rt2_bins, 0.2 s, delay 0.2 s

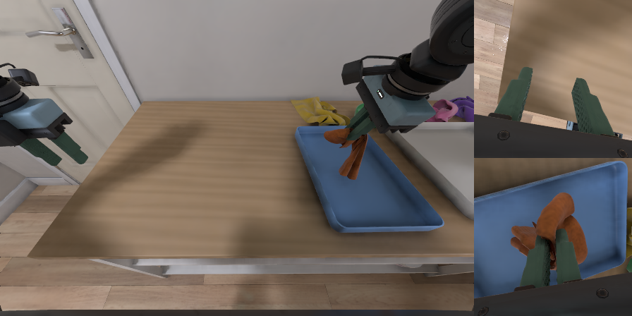R 518 -258 915, 26 1 -97, 97 3 26, 8. L 461 361 892, 0 0 -100, 8 -100 0, 45. Base. Head 0 49. Camera 240 0 1143, 66 0 -75, 0 -100 0

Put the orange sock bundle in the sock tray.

0 127 125 121 128 128 128 243 128 128 128 128 128 128 151 128 128 128 128 128
